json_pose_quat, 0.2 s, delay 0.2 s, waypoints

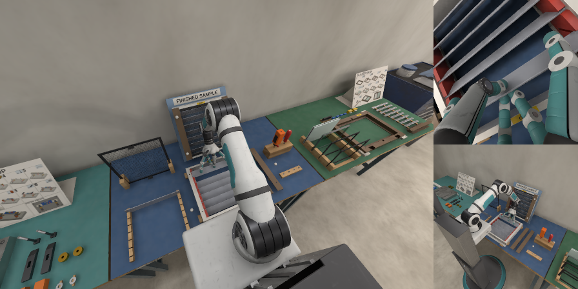R 526 -48 62, -54 5 -84, 84 -2 -54, 0, tips 0 -8 146, 89 -29 145, 4 5 149, -7 6 146, -89 -29 145. Base. Camera 15 156 922, 59 -26 -77, -40 -92 0
{"arm": {"position": [0.526, -0.048, 0.062], "rotation": [0.215, -0.691, -0.666, 0.182], "gripper": 0.000, "thumb": [0.000, -0.008, 0.146], "index": [0.089, -0.029, 0.145], "middle": [0.004, 0.005, 0.149], "ring": [-0.007, 0.006, 0.146], "little": [-0.089, -0.029, 0.145]}, "base": [0.000, 0.000, 0.000]}

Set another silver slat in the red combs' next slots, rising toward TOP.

{"arm": {"position": [0.524, -0.047, 0.058], "rotation": [0.216, -0.690, -0.666, 0.183], "gripper": 0.011, "thumb": [-0.002, 0.009, 0.134], "index": [0.090, -0.029, 0.145], "middle": [-0.012, -0.021, 0.127], "ring": [0.002, -0.006, 0.137]}}
